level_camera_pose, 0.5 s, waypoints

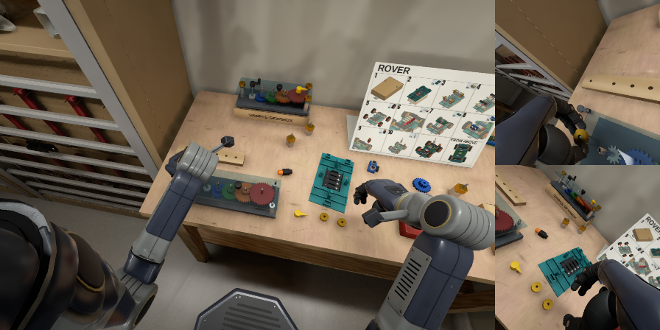R 291 540 241, 0 100 0, -5 0 100, 36, tips 15 21 124, 24 72 126, 6 72 125, -10 40 66, -21 39 59. L -167 601 376, 1 100 0, 67 0 -74, 17, tips 14 -31 124, 24 -63 125, 6 -63 125, -10 -43 56, -22 -42 51. Base. Head 12 55. Camera 684, 0 82 57, 100 0 0
R573635310500600500495500600036t500500500i500500500m500500500r500500500l500500500 L458650344501600500567500426017t500500500i500500500m500500500r500500500l500500500 B500500500 E500500

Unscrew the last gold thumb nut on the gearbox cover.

Rt500499500 L458650344500600500584500446001t503491497i498506498m501506498l501501501
